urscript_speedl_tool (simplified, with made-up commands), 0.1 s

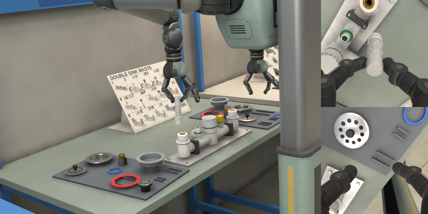R 402 488 2022, 0 100 0, 99 0 -12, 46, tips 0 -32 145, 23 102 129, 0 31 147, -23 101 131. L 28 413 1701, 0 100 0, -99 0 13, 16, tips 0 18 145, 23 -78 145, 0 -16 146, -23 -78 145. Base. Camera 641, -2 25 97, 100 9 0

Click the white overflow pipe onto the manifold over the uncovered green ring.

right: speedl(in_tool([0.005, 0.004, 0.002, 0.00, 0.00, 0.00]), a=5)
right: rq_move(161)
right: set_thumb([0.000, 0.000, 0.000])
right: set_index([0.000, 0.000, 0.000])
right: set_middle([0.000, 0.000, 0.000])
right: set_ring([0.000, 0.000, 0.000])
left: speedl(in_tool([-0.038, -0.198, -0.002, 0.00, 0.00, 0.00]), a=5)
left: rq_move(253)
left: set_thumb([0.000, 0.000, 0.000])
left: set_index([0.000, 0.000, 0.000])
left: set_middle([0.000, 0.000, 0.000])
left: set_ring([0.000, 0.000, 0.000])
set_base([0.000, 0.000, 0.00])
